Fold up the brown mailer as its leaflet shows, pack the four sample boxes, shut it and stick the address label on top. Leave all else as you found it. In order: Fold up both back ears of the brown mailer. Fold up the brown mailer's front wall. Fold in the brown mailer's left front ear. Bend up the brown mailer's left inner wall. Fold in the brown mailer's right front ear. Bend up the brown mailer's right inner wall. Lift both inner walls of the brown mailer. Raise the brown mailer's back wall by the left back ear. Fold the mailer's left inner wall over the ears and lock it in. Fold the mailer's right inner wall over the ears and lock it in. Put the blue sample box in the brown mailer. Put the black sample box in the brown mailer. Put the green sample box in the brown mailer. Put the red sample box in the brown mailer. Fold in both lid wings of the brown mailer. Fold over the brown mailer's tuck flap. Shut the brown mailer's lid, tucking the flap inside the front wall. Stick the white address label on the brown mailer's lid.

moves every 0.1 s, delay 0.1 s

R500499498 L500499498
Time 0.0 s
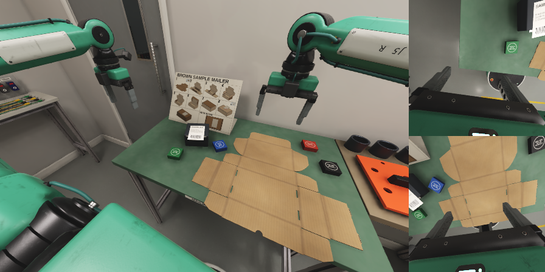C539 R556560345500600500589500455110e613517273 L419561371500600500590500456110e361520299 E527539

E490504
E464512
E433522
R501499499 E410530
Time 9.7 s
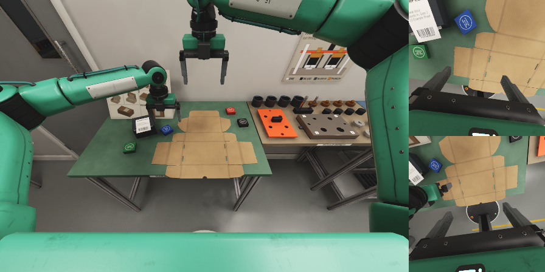C548 R497557360500600500600500500110e580514321 L452608370500600500600500501110e377552315 E500548

hold
hold
R513506501
R527514503
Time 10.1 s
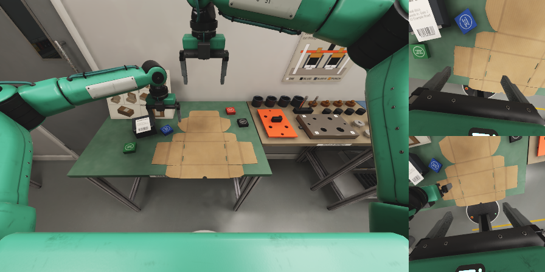C548 R497557360500600500600500500110e580514321 L452608370500600500600500501110e377552315 E500548

R539520505 L502499499
R544522506
R545524506500499500500
R544523506e534516491
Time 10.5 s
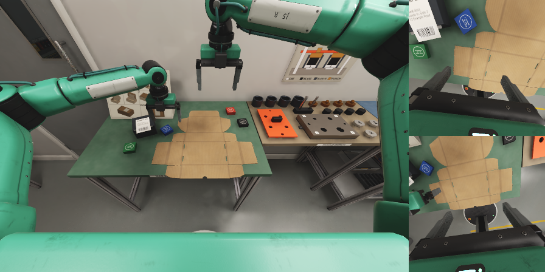C548 R511565363500600500600500500110e593520320 L452608370500600500600500501110e377552315 E500548

R540521505e530515491
R534517505500500500500e524513492
R520510502
R507503500
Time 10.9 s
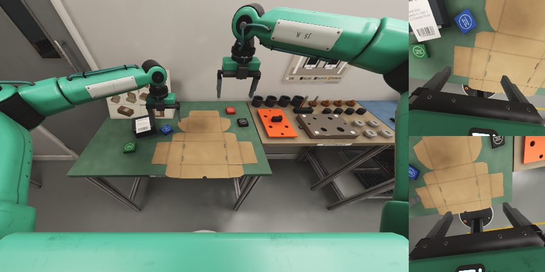C548 R528574365500600500600500501110e606525316 L452608370500600500600500501110e377552315 E500548

R500500499500500500500
hold
hold
hold
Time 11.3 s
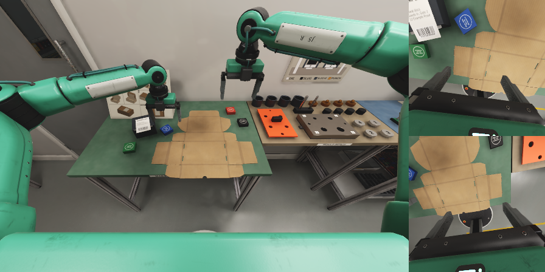C548 R529575366500600500600500501110e608526316 L452608370500600500600500501110e377552315 E500548

R501498498
R501498497
hold
hold
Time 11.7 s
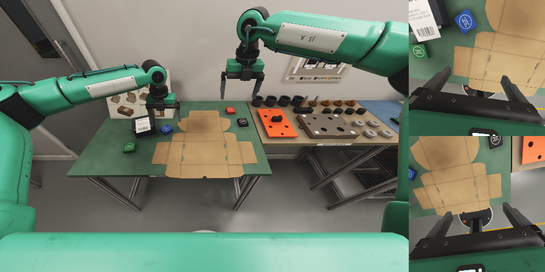C548 R530575366500600500600500501110e608526316 L452608370500600500600500501110e377552315 E500548

hold
R499499499
R497500498500501501500
R493501497500502504500
R489502496499504507500e500502501
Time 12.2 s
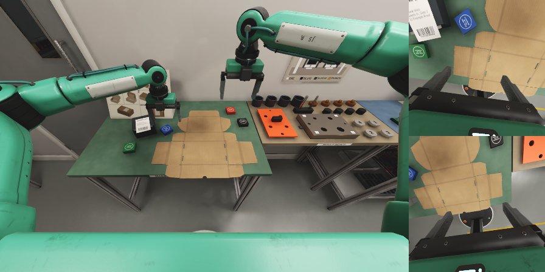C548 R529575365499600500600501500110e608526316 L452608370500600500600500501110e377552315 E500548

R484502494498506509500e500502501
R478502493497508512500e500505502
R473502491496510515500e501507502
R470500490494512517500e502509502
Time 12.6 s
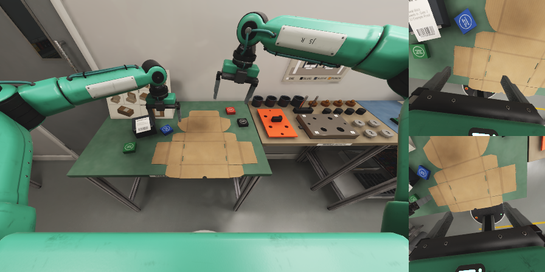C548 R521577363484599497598516490110e608527316 L452608370500600500600500501110e377552315 E500548

R466497489492514519500e503510502
R463494489490516521500e503511502
R460490488488519523500e504510501
R459485489485521525500e505513501
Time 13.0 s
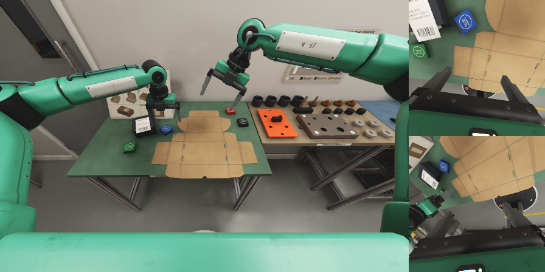C548 R506576359456589492586539466110e610530316 L452608370500600500600500501110e377552315 E500548

R460480490481523526500e505513501
R462475493477525527500e505515501
R465470497474526528500e505515501
R469466501471527528500e505516501
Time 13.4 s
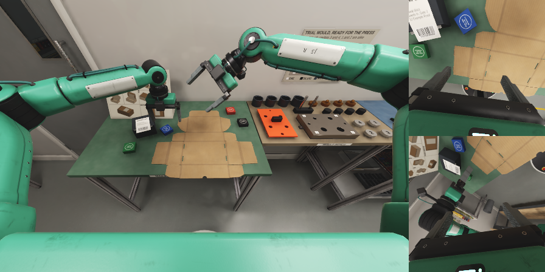C548 R489567356423564491550549429110e612534316 L452608370500600500600500501110e377552315 E500548

R475463507467528528500e507517500
R482463513463528529500e506517500
R487466521457529530500
R492471527450529530500
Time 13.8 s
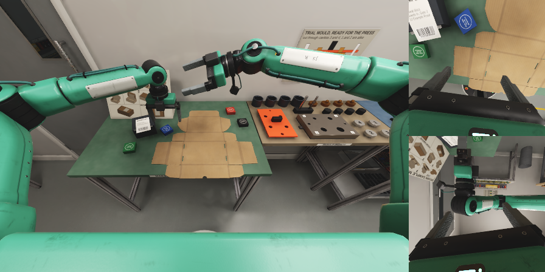C548 R479552360403526504499514401110e614539316 L452608370500600500600500501110e377552315 E500548

R498478534446528531500
R505488539444528531500
R511501542442528531500
R514512545439528531500
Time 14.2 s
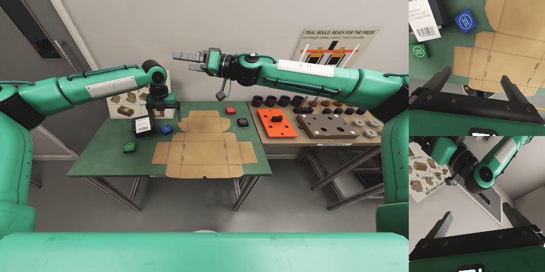C548 R479545375407499537473434430110e615545317 L452608370500600500600500501110e377552315 E500548

R516525544437528531500
R517538539437529531500e487510509
R520549530439530529500e488509508
R521557519442532526500e488511508
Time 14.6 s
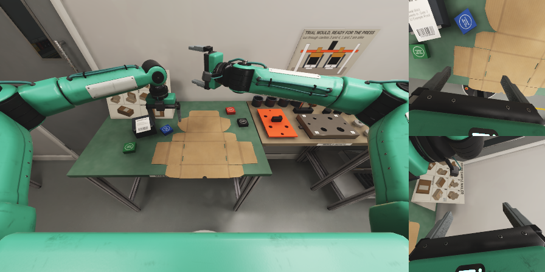C548 R486558393429511569503402519110e611551319 L452608370500600500600500501110e377552315 E500548

R523563508444533523500e489509507
R531565501449535518500e492509505
R538562497454535513500e495507503 Le502499501
R541559490457535510500e498507501
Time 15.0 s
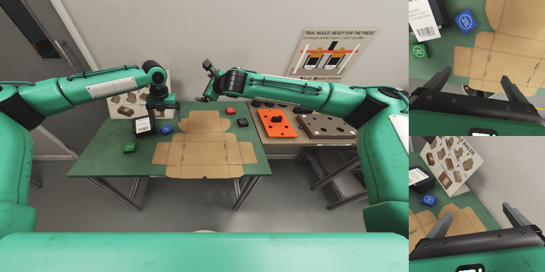C548 R498585397456551574553448567110e608556322 L452608370500600500600500501110e377552315 E500548

R540554481460534507500e498506501 Le502499501
R538546475464532504500e499505501
R542539476468529500500e502505499 Le502505502
R544531478471527499500e504503498
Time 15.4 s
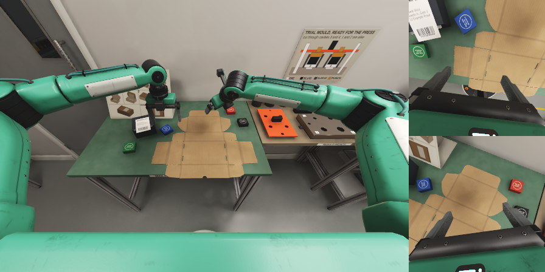C548 R514607389480584550586490550110e608558321 L452608370500600500600500501110e377551315 E500548

R543526479474524498500
R537519479477521497500
R531514479480518497500
R524509480483515498500
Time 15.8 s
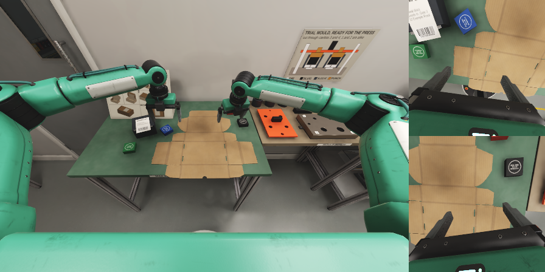C548 R531617380495598520598501519110e611559320 L452608370500600500600500501110e377552315 E500548

R518506483487512498500
R514504487490509498500e500500500
R510502490493506499500e499498501
R505500494496503500500
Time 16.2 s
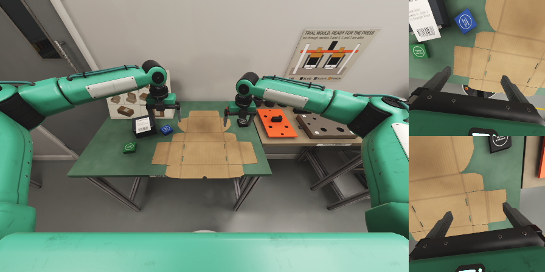C548 R538620374500600502600500503110e613561318 L452608370500600500600500501110e377552315 E500548

R502500497498501500500
hold
R500499499
hold
R500501500500500500486 L500501500500500500490
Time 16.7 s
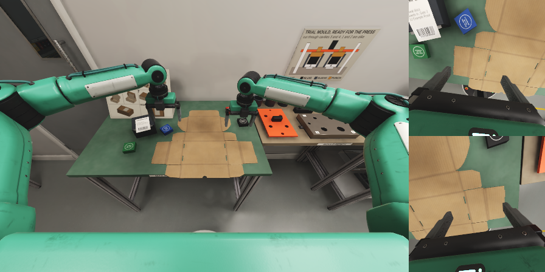C548 R539620373500600500600500501110e614559318 L452607370500600500600500501110e377551315 E500548

R501513506 L500513505
R501527513500500502474 L500528511501500499485
R501539519500500503500 L500541516500500497500e507520506
R502544522501500504481e492513503 L500547519500500497485e509522506
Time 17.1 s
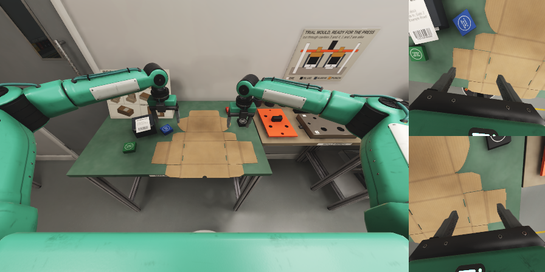C548 R539625376499600499600501501076e612562319 L452613373501600500600499501085e378555316 E500548

R501546519501500504500e489525504 L500549519501500497500e512525506
R501544514501500503500e488531502 L501548518501500497486e511527507
R501539507e490526502 L500548515501500497500e513527505
R500530503501500501500e492516501 L500546512501500498500e512525504
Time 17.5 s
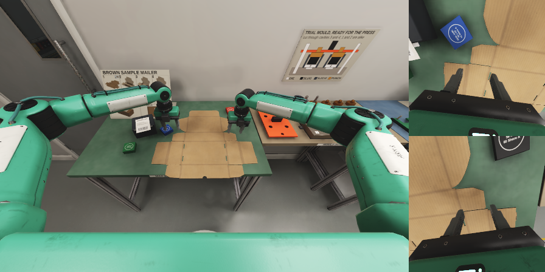C548 R540645384494600499600506501057e608573320 L452634381505600500600495501056e382565318 E500548

R500521500 L500539506
R500513500501500500497 L500530502
R500506499 L501521500
L501513499
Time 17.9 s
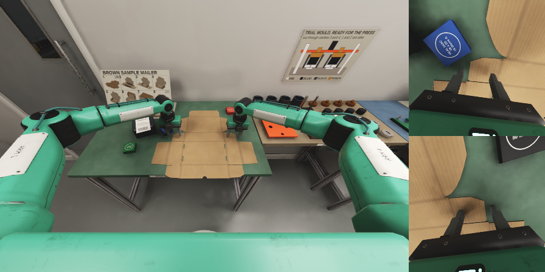C548 R540655385493600500600507501057e606578320 L452651384507600500600493501056e385574319 E500548

L500507500
hold
L499504500500500499500
hold
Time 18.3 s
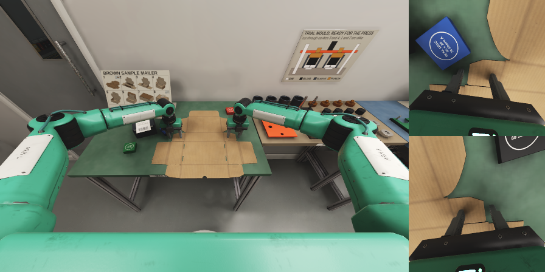C548 R540655386494600501600506502054e606578321 L452654385506600500600494501056e386576320 E500548

hold
hold
R494503498 L505503499
R490502497 L509502499
R487502497499500502500 L512502499
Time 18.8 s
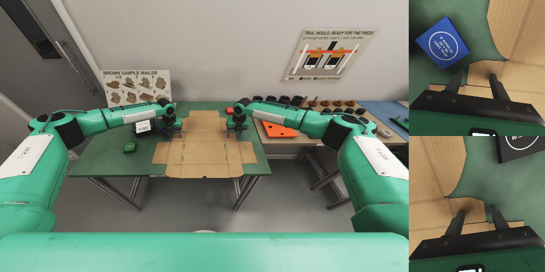C548 R540655386495600501600505501056e606578321 L452654385506600500600494501057e387576320 E500548

R488501497 L512501499500500498500
L509500498
R496500498 L506499498500500498497
R496497498 L506497498
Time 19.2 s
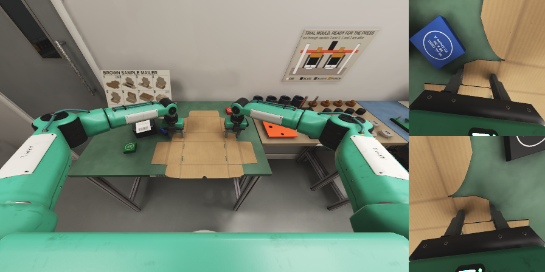C548 R538655385495600500600505501056e604578322 L454654385505600500600495502058e388576321 E500548

R496494498 L506494498
R496489498 L506489498
R494485497 L507484498e502493502
R491482497 L509481498e503491503
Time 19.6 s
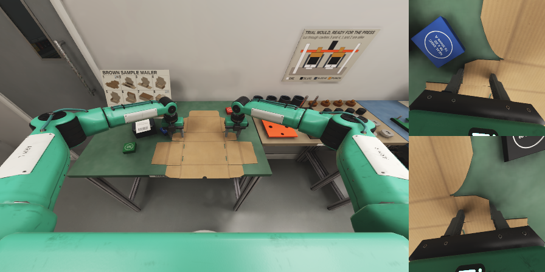C548 R538653385494600500600506501056e605577321 L455652384506600500600494502056e388575320 E500548

R489480498500499504500 L511480498500501496500
R486480499500499509500 L513480498500501491500
R484480499500500514500 L516480498500500486500
R482482498500500517500 L518482498500500483500
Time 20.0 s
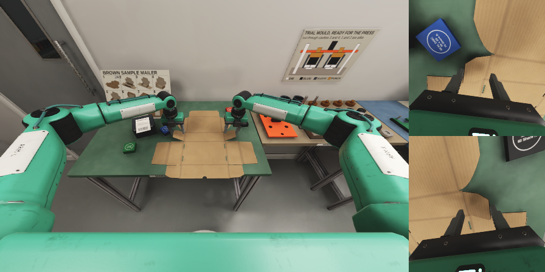C548 R535645385488599500599512501056e606575321 L457644385512599501599488502056e386572320 E500548

R480484497500499518500e508507494 L520484498500500482500
R477487497499499519500e505510495 L522487498500501481500
R475490497499499519500e503514495 L524490498500501481500
R476496498499500519500e502517495 L524495498500500481500
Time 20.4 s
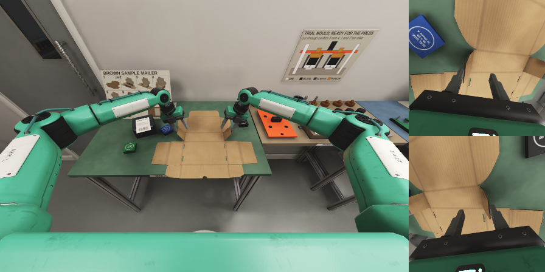C548 R528637386465594500594535502055e610576319 L464636385535594501594465501055e382574318 E500548

R476500498499500518500e500520495 L525499498499500482500
R477506497499500514500e496521497 L523505498499500486500
R478512497499500510500e492518500 L522512498500500490500
R482520497499500506500 L517519498500500494500
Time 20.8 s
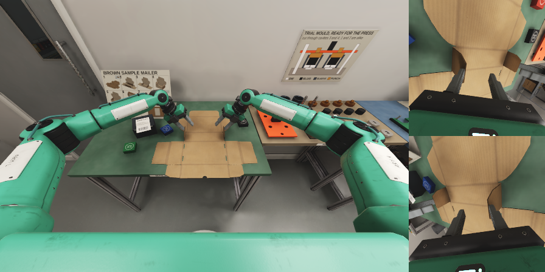C548 R519635386446584500584554502054e611581318 L474633386554584502584446501054e381579317 E500548

R485518500500500503488 L515519499500500497488
R490517498 L510516498
R491517497500500501479 L509518497500500500477
R492519498 L508519498e511509503
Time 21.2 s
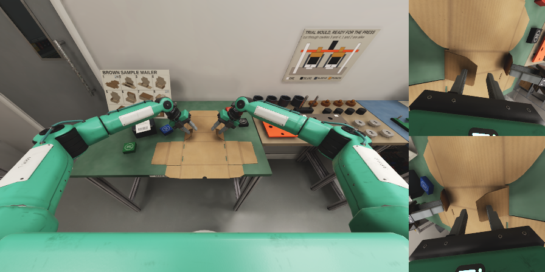C548 R513643385443582499582557501032e607587317 L479642385557582501582443501033e385585316 E500548

R492519499 L508519499e511508503
R495512499 L505512500e508506502
R500502499501500498500 L501502499e504501502
R507486499501500494500 L493486499500500505500
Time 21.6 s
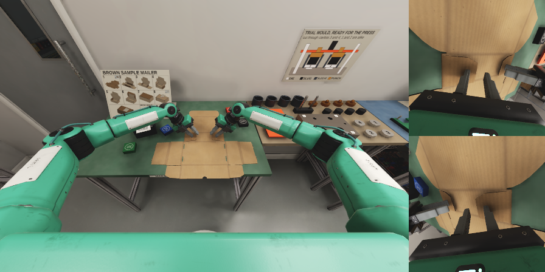C548 R511650384443582499582557501029e604591317 L482649385557582501582443501030e388588317 E500548

R516474499500500489500 L484474499500500511500
R528471499500500485500 L473470499500500515500
R535476499500500483500 L465476498500500517500
R534482499500500483500e504474504 L465483499500500517500
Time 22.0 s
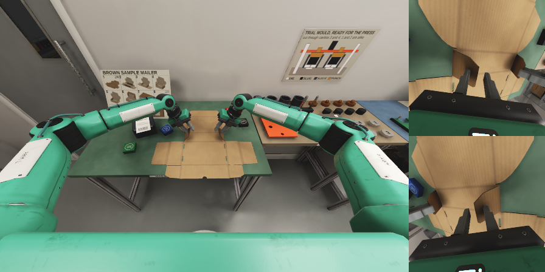C548 R519641385458591500591542501030e606582319 L473639385543590501590457502030e386580318 E500548

R528486500500500484500e499475506 L472486499500500517500
R520485500500500484500 L480485499500500516500
R512481499500500486500 L488482499500500514500
R506486498501500491500 L494486499500500509500
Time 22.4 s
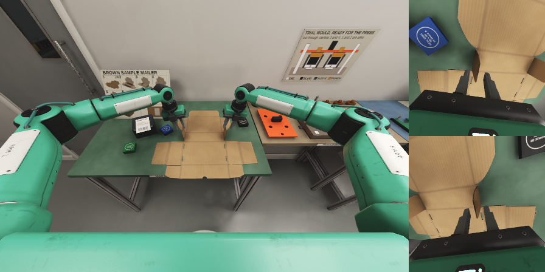C548 R530634385480598500598520501030e608572320 L463633384521598501598479502030e384570319 E500548

R502494499
hold
hold
hold
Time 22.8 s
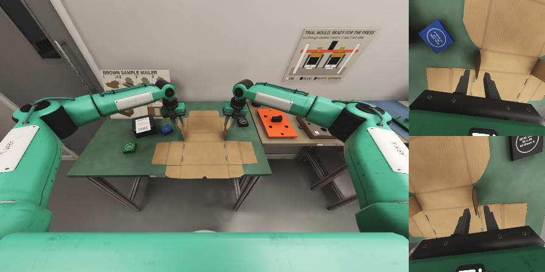C548 R530632385485599500599515501030e607568322 L462631384515599501599485502030e386566320 E500548

R500499498
hold
hold
hold
R486497496496499499500 L499498486501508501503e496497498
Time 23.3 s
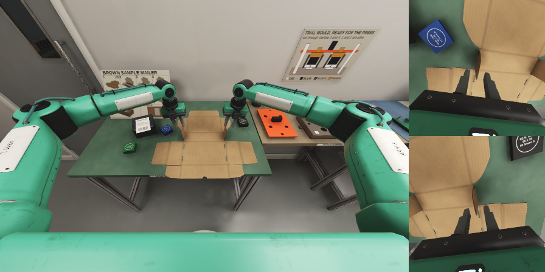C548 R530632385485599500599515501030e607568322 L462631384515599501599484502030e386566320 E500548

R472494493492499498507 L498497474502515502507e489495494
R459493490489499496500 L497496468502519502500e489495494
R456496489486499495524 L497496468502519503503
R458507486484498495500 L498495469503519503500
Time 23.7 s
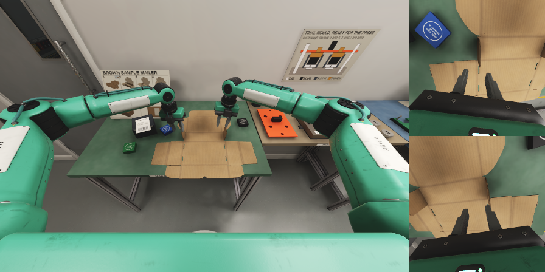C548 R518630382488599488599512501047e597568326 L461630374513599500597487480040e382565318 E500548

R464520484483498495525 L499496469503519503504
R471530482484499495500 L500496469502519503500
R477534480484499495520 L502497468502519502504
R485534479486499495500 L504499468502519502500
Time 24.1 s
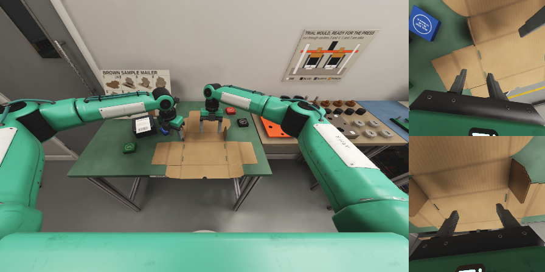C548 R504640376496593464600504501093e575573332 L461629362509600501588493454048e377563315 E500548

R492532479488499496500e470520498 L506502469502519503503e499497500
R498526483493499498500 L509504471502519503500
R501519487 L513505472502519503504
R502512492500500500500 L516506473502519503500
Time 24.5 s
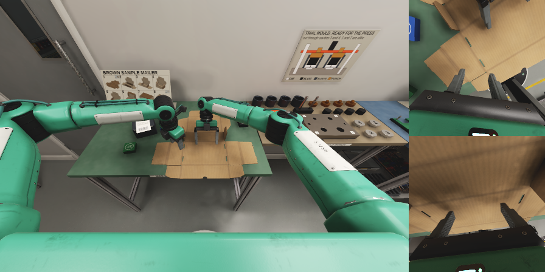C548 R501652368501587450600500502100e563582331 L464630349506600503572498431055e376562314 E500548

R502509495 L517508475502519503503
R501509496 L519510478502519502500
R501512494 L520512480502519502504
L520513480502519503500
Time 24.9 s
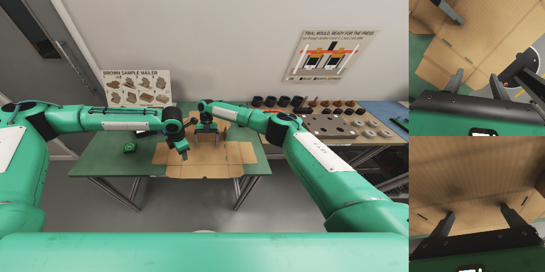C548 R501654368501587450600500502100e564584331 L471634340503600505550503413062e380564317 E500548

R501512494 L520513481503518503503e519505511
L520514482503518502500e520503511
L519516483502519502504
L517518485502519503500
